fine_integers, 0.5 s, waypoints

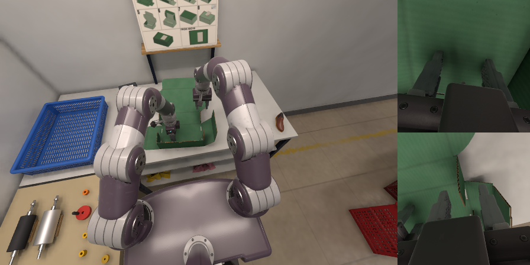R 565 -144 139, 10 -2 -99, -16 -99 1, 44. L 489 43 15, 0 0 -100, -99 14 0, 59. Base. Head -11 57. Camera 8 -14 750, 53 -11 -84, -20 -98 0
56505,-14446,13858,31124,-2421,1572,4363,48867,4294,1480,-20575,23702,59,5921,0,0,0,-1994,9990

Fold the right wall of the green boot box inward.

56421,-14243,10643,31160,-2064,1557,3105,48742,4312,415,-20599,23732,179,5991,-3,-1,-1,-2000,9986
